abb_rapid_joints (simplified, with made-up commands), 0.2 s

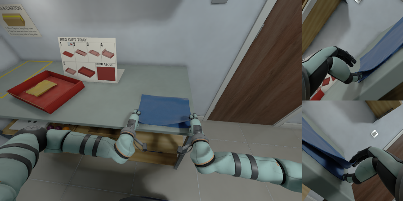R joints 51 49 -78 120 -1 -99 130, 513 -128 811, 66 0 -75, 75 0 66, 32, tips 13 17 104, 18 63 105, 4 61 105. L joints 55 51 -82 121 1 -102 135, 509 138 811, 67 0 -74, -74 0 -67, 29, tips 13 -19 104, 18 -61 105, 4 -60 105. Torso joints 193. Base. Head 8 36. Camera 178 12 1312, 67 11 -73, 14 -99 -3
T_ROB_R: MoveAbsJ [51.3,48.8,-77.5,120.1,-0.8,-99.3,129.9], v10, fine, tool0;
T_ROB_R: g_MoveTo 32.2;
T_ROB_R: Set_thumb [13.1,17.0,104.3];
T_ROB_R: Set_index [17.7,62.6,104.5];
T_ROB_R: Set_middle [3.6,61.1,104.8];
T_ROB_L: MoveAbsJ [54.5,51.2,-82.4,121.4,0.6,-102.0,135.0], v10, fine, tool0;
T_ROB_L: g_MoveTo 28.8;
T_ROB_L: Set_thumb [13.0,-18.7,103.8];
T_ROB_L: Set_index [17.8,-60.5,105.2];
T_ROB_L: Set_middle [3.7,-59.6,105.0];
Set_torso [193.1];
Set_base [0.0,0.0,0.0];
Set_head [7.9,36.1];

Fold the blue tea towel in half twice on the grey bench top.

T_ROB_R: MoveAbsJ [50.7,49.0,-77.3,121.2,-0.8,-100.2,129.6], v30, fine, tool0;
T_ROB_R: g_MoveTo 29.9;
T_ROB_R: Set_thumb [13.1,18.2,104.5];
T_ROB_R: Set_index [17.7,61.5,105.1];
T_ROB_R: Set_middle [3.7,60.3,105.0];
T_ROB_L: MoveAbsJ [53.9,51.3,-82.2,122.4,0.5,-102.9,134.9], v30, fine, tool0;
T_ROB_L: g_MoveTo 28.1;
T_ROB_L: Set_thumb [13.2,-18.8,104.0];
T_ROB_L: Set_index [17.8,-59.4,105.2];
T_ROB_L: Set_middle [3.8,-60.5,105.0];
Set_base [-0.1,-0.1,0.0];
